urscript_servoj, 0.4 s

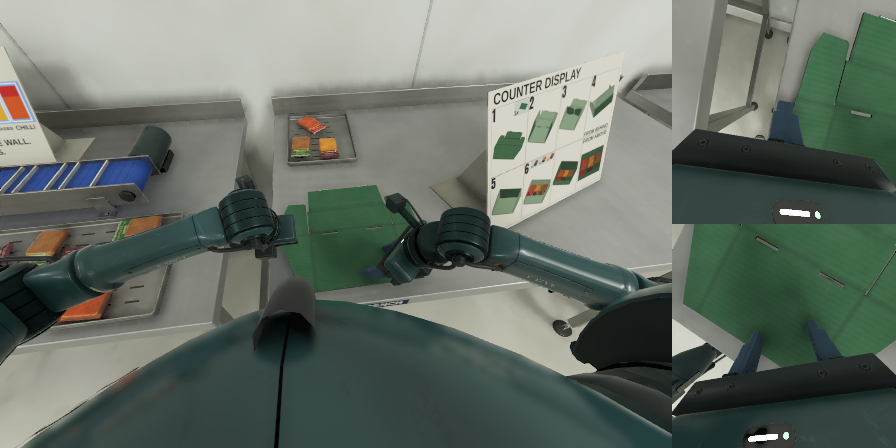R joints 22 53 -48 135 -139 73 21, 354 -135 18, 36 34 -87, 69 -73 0, 61. L joints 53 30 -75 117 -145 94 78, 430 77 21, 42 0 -91, 1 -100 1, 0. Torso joints 400. Base. Head -8 52. Camera 102 -10 481, 61 -9 -79, -14 -99 0
servoj([0.3784, 0.9199, -0.8431, 2.3620, -2.4297, 1.2697, 0.3746]) # right
rq_move(113) # right
servoj([0.9216, 0.5240, -1.3089, 2.0417, -2.5384, 1.6417, 1.3553]) # left
rq_move(255) # left
set_torso([0.400])
set_base([0.000, 0.000, 0.0000])
set_head([-0.1407, 0.9075])

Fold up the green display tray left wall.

servoj([0.3713, 0.9136, -0.8530, 2.3421, -2.4309, 1.2675, 0.3732]) # right
rq_move(112) # right
servoj([0.9325, 0.4868, -1.3055, 2.0268, -2.5346, 1.6648, 1.3625]) # left
set_base([0.000, 0.000, 0.0003])
